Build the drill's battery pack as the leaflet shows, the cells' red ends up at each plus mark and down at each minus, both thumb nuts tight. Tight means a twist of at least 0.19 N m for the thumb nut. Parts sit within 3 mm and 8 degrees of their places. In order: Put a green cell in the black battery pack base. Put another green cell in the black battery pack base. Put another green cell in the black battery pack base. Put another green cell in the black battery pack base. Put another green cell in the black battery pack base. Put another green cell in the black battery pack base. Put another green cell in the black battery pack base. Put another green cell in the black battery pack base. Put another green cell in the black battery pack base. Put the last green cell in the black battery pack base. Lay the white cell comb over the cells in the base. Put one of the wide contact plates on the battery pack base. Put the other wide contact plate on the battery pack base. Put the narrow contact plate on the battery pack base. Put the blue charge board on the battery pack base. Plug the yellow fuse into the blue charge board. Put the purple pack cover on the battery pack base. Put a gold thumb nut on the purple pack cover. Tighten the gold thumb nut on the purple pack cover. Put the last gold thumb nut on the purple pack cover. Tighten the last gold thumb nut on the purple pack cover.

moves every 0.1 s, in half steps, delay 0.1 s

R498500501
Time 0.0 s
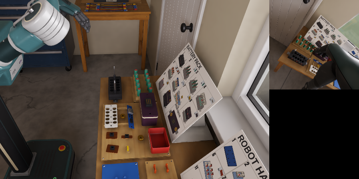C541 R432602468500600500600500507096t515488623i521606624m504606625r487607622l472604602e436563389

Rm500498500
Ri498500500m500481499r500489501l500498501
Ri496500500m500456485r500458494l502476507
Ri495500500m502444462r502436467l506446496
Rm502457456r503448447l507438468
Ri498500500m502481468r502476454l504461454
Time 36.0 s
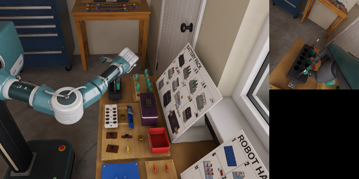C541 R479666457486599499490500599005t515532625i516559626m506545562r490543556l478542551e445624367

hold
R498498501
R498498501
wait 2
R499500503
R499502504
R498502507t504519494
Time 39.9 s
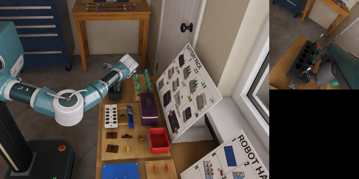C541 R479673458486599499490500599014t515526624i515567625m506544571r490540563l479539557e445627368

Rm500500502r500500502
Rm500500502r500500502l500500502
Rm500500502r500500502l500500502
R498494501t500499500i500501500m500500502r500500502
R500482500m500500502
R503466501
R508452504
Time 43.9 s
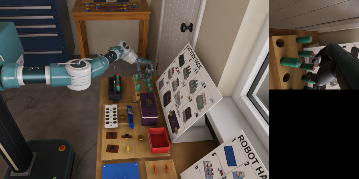C541 R519675474536582455578500563015t515525624i515568625m506543574r490540566l479539559e445621407

Rt500505500i500496500
Rt500504500i500495500
Rt500504500
Rt500504500i500495500
Rt500503499i500497499
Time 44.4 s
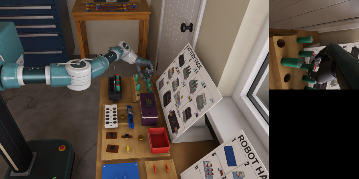C541 R518676474536582455578500563006t515532625i515562626m506543574r490540566l479539559e445622407

Rt500508497i501492497m500500498r500500498l500500499
Rt501513495i502487495m500500497r500500497l500500497
Rt501515495i502486495l501500497
R497496499i503486495m500500497r500500497
R498486501t502515495m500500497r500500497l501501498
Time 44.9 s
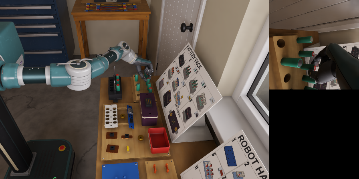C541 R518676474536582455578500563004t515533624i516561625m507544571r490540563l479539557e445622407

R498472501i503485495m500500497l500500498
R499456503m500500497r500500497l500500498
R498440501m500500497l500500498
R494424500m500500497r500501497l500501498
R489416500500498500500t502516495m500500497r500501497l500501498
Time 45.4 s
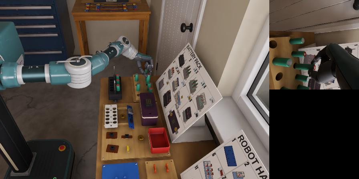C541 R518667475536582455578500563004t515533624i517560625m507544567r490540560l479540554e446617406

R475436496500490500500
R461464493500480500500
R450484490500472500500t502515495m500501498r500501499l500501499
R443494491500468500500
R439498490498466501500e505496437
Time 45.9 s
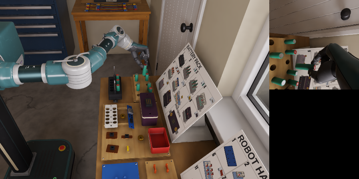C541 R510653473544582462566499575004t515534624i517561625m507544563r490541557l478541552e448611392

R437500491499466503500r500501499
R436498489501466502500
R437498491501466502500
R437500491500466500500
R438502493500466500500
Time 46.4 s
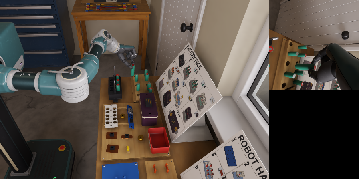C541 R495652471552582476542500591004t515534624i517561625m507545562r490542556l478542551e448611379

R440500492501466502500e494496453
R440500492499466503500
R439498490498466501500
R441498489500466500500
R448502491501466502500
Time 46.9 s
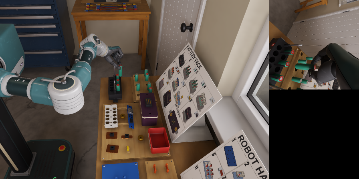C541 R477652469558582496507500600004t515534624i517561625m507545562r490542556l478542551e446611364

R455510493501470502500t503515495r499501500
R469534496500482500500e493514481
R478558499
R487560500
R494548500
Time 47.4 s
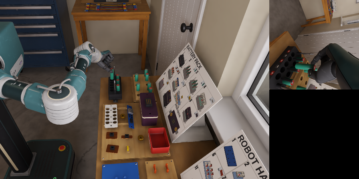C541 R468661468557582506490500599004t516534624i517560625m507545562r490543556l478542551e444617359

R498528501
R498514501
hold
hold
hold
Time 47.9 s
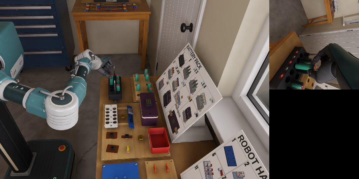C541 R468667467557582506490499599004t516534624i517560625m507545562r490543556l478542551e443620359

R499502503
R501504502
R501506502
R498504501
R496504501
R496504501
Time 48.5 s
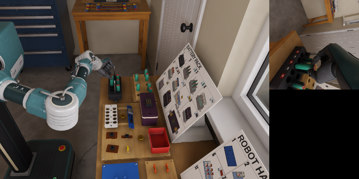C541 R469668467557582506490499599004t516534624i517560625m507545562r490543556l478542551e443621359

R498506501
R498506501
R498506501
R496508501
R498510501
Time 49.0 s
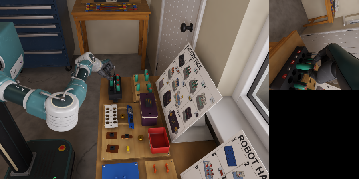C541 R468670467557582506490499599004t516534624i517560625m507545562r490543556l478542551e443622359

R498510501
R498508501
R498508501
R498510501
R498510501
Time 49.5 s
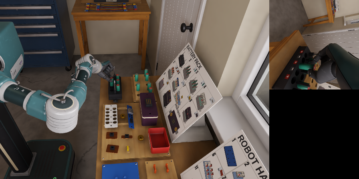C541 R469673467557582506490499599004t516534624i517560625m507545562r490543556l478542551e443624359

R496510501
R496510501
R496508501
hold
R499500503
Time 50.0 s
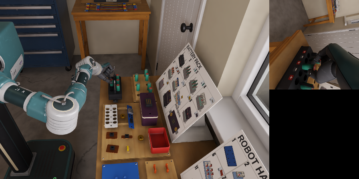C541 R468675467557582506490499599004t516534624i517560625m507545562r490543556l478542551e442625359

hold
R498500501t503515495
hold
hold
Rt501508498i500492498
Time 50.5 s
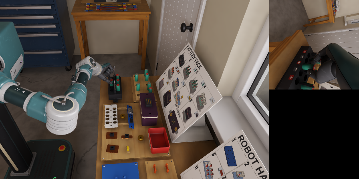C541 R468675467557582506490499599004t517533624i517560625m507545562r490543556l478542551e442625359

Rt499500500i500501500
Rt499499500
Rt499498500i500501500
Rt500498500i500501500
Rt500498500i500503500
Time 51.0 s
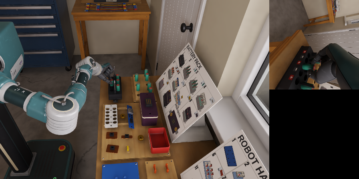C541 R468675467557582506490499599008t517531624i517562625m507545562r490543556l478542551e442625359

Rt500498500
Rt500498500m500499502r500499502l500499501
Rt499498500i499501500m500499506r500500503l500500503
Rt499498500i499501500m500498507r500498505l500499503
Ri499501500m500499507r500499503l501498506
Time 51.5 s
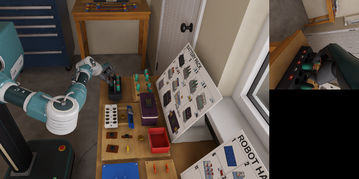C541 R468675467557582506490499599011t516528624i516566625m507543567r490542559l478541554e442625359

Ri499501500m500500502r501497504
Rm500500502r500498504l500500503
Rm500500502l500500502
Rm499501503r500500502
R499492503t500498500i500502500m500500502r500501502
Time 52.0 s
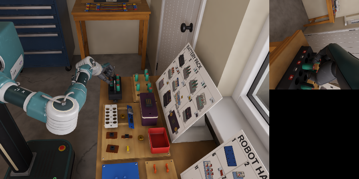C541 R468675467557582506490499599012t516527624i515567625m507543572r490539565l478539559e442625359

R496480501m500501502l501500501
R496462501i500501500
R496448501
R503442503500502500500e508456504
R515444507498508501500
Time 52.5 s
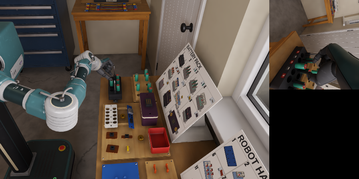C541 R469664467557582506490499600016t516525624i515568626m507544574r490540566l479539560e444618359

R528458513498516501500
R539480520500526500500
R547500524500532500500
R554506527500536500500
R559508528499536498500
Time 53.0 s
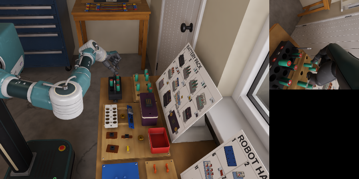C541 R480660471556582492515500599016t515525624i515568626m507544574r490540566l479539560e447616370

R561508527499536498500
R561506527499534498500
R559506528499534498500
R559508528501536497500e500502570
R558510526501536497500
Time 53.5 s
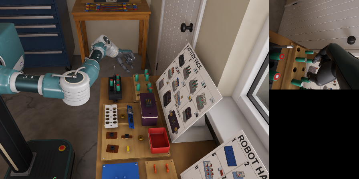C541 R497662478550582473547500588016t516525624i515568626m507544574r490540566l479539560e448618388

R558508526499534498500
R560508525499534498500
R558506524499534498500
R548504521499534498500
R538512516499528498500
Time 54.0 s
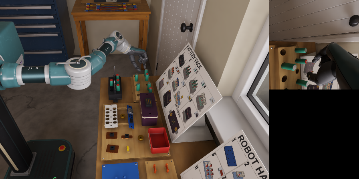C541 R512664483539582458573501569016t516525624i515568626m507544574r490540566l479539560e445619410

R530532513501516497500
R522546507
R511546500
R502536499500500500500
R499522498
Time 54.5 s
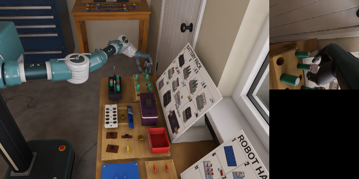C541 R518674485536582455578500563016t516525624i515568626m507544574r490540566l479539560e440624419

R497510499
hold
hold
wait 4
R499498498
hold
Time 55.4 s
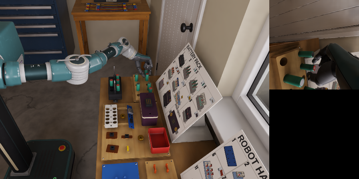C541 R518676485536582455578500563016t516525624i515568626m507544574r490540566l479539560e440624420

R497498499
hold
Rt500503500i500497500e499494503
Rt500505500i500495500
R496500499i500495500
Rt499504500i500494500
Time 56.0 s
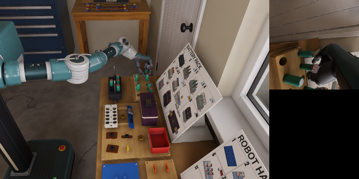C541 R518675485536582455578500563011t516529624i515565626m507544574r490540566l479539560e440623419

Rt499504500i500494500
Ri500494500
Rt500501499i500498499
Rt501507498i501492497m500500499r500500499l500500499
Rt502514496i503487495m500500497r500500497l500500497
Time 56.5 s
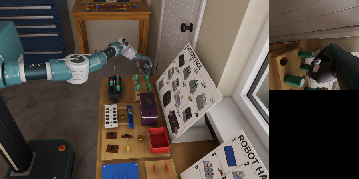C541 R517676485536582455578500563006t515531625i515561626m507544574r490540566l479539560e440623419

Rt502518494i503484494
Rm500500497r500500497
R497496499i502483494m500500497r500500497l501500498
R497484499m500500497l501501498
R497470499m500500497r500500497l501501498
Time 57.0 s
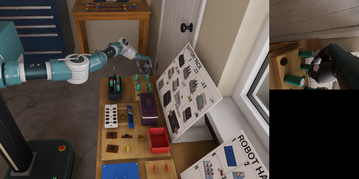C541 R517675485536582455578500563004t515533624i516560625m507544570r490540562l479540556e441623419

R497454499t502516495m500500497r500500497l500500498
R496440499
R493422498i503484494m500500497r500501497l500500498
R489414498500498500500
R475436494500488500500m500500497l500501498e515468465
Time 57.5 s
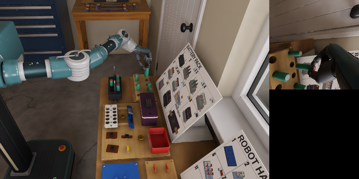C541 R517660485536582456578500563004t515532624i516559625m507544565r490541558l479540553e443615416

R462468490500478500500
R453488487500470500500m500501498r500501499l500501499
R447498489500468500500
R443498489500466500500e514504433
R441500489500464500500r499501499
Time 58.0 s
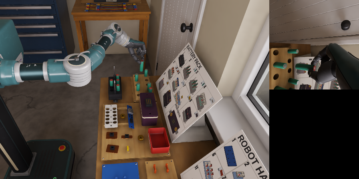C541 R506653483546582466561499580005t515533624i516559625m507545563r490542556l478541551e448614398

R442498487501466502500
R444496486499466503500
R443500484498464501500
R443500484500464500500
R448500487501466502500e497498450
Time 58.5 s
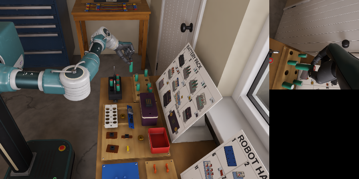C541 R491652479555581482531500595005t515533624i516559625m507545562r490542556l478541551e448615381

R452500492501466502500
R453500494500468500500
R449502495498470501500
R434502500499472503500
R424510502501474502500
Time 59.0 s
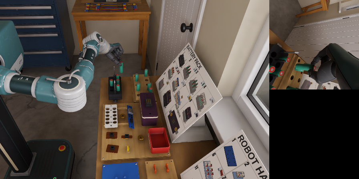C541 R479652477558582498504500600005t515533624i516559625m507545562r490542556l478541551e447615373

R442534504500482500500
R471556502500492500500
R490558502
R496546501e497522499
R496530501t503516495r500501500
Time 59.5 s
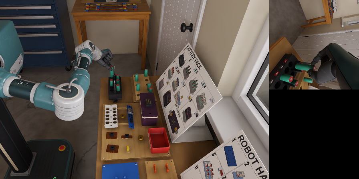C541 R468664478557582506490499599005t515533624i516559625m507545562r490542556l478541551e446623369

R496512501
R498504501
R498502501
hold
hold
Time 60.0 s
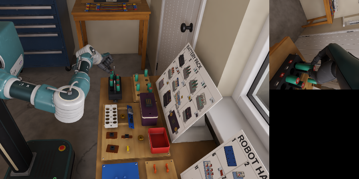C541 R467667478557582506490499599005t516533624i516559625m507545562r490543556l478541551e446623369

hold
hold
R497500503
hold
hold
R499500503
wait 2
R495502504
R495504504
R495506504
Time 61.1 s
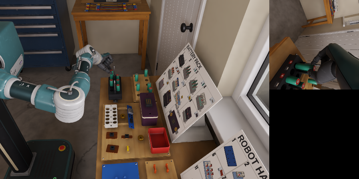C541 R467667478557582506490499599005t516533624i516559625m507545562r490543556l478541551e446624370

hold
R498504501
R498504501
R498506501
R499506503
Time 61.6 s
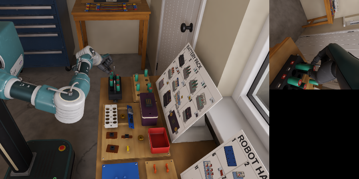C541 R467669478557582506490499599005t516533624i516559625m507545562r490543556l478541551e445625370

R499506503
R496508501
R496510501
R496510501
R499508503
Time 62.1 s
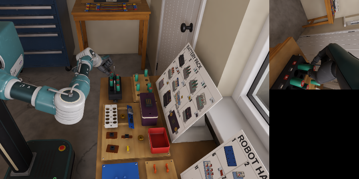C541 R467671478557582506490500599005t516533624i516559625m507545562r490543556l478541551e445627370

R499508503
R497510503
R496510501
R496506501
R498504501
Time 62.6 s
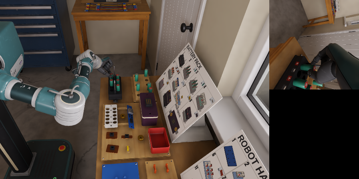C541 R467674478557582506490500600005t516533624i516559625m507545562r490543556l478541551e445628370

hold
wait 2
Rt502508498i501492498
Rt499500500i500499500
Rt500499500i500501500
Rt500499500i500501500
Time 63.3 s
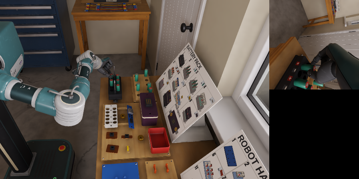C541 R467674478557582506490499599006t516531624i516560626m507545562r490543556l478541551e445629370

Rt500498500i500502500
Rt500498500i500503500
Rt500496500i499505500m500499504r500498503l500499502
Rt500497500r500497504l501498505
Rm500500506r500498507l500499504
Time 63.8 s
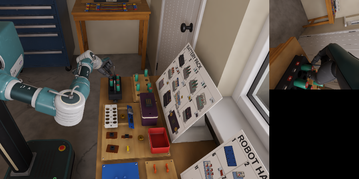C541 R467674478557582506490499599012t516528624i516565626m507544564r490542557l478541552e445629370

Rm500500503
Rm500498505r500500504l500500502
Rm499498504
Rm499499504r500500502
Rr500500502l500500502
